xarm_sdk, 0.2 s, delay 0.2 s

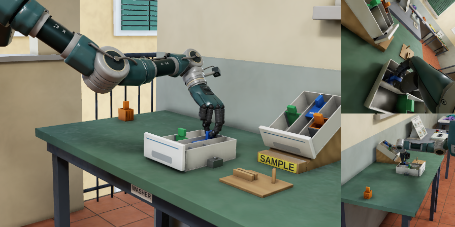R 660 -109 78, -3 -4 -100, 35 -94 3, 11, tips 14 32 125, 24 57 125, 7 59 126, -10 43 56, -22 42 51. Base. Camera 196 -1327 395, 26 94 -20, 96 -26 2
arm.set_servo_cartesian([660.4, -108.7, 78.2, 178.5, 2.2, 20.6])
arm.set_gripper_position(99)
arm.move_thumb(14.2, 32.2, 124.6)
arm.move_index(23.9, 57.5, 125.0)
arm.move_middle(6.5, 59.3, 125.6)
arm.move_ring(-10.0, 43.3, 55.6)
arm.move_little(-21.8, 41.9, 50.7)
base.move(0.0, 0.0, 0.0)

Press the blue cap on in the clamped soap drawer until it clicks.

arm.set_servo_cartesian([659.7, -108.9, 81.7, 178.5, 2.2, 20.6])
arm.set_gripper_position(255)
arm.move_thumb(14.7, 21.5, 124.5)
arm.move_index(24.0, 70.6, 124.6)
arm.move_middle(5.6, 72.3, 124.5)
arm.move_ring(-10.0, 41.3, 59.6)
arm.move_little(-21.8, 40.9, 53.7)
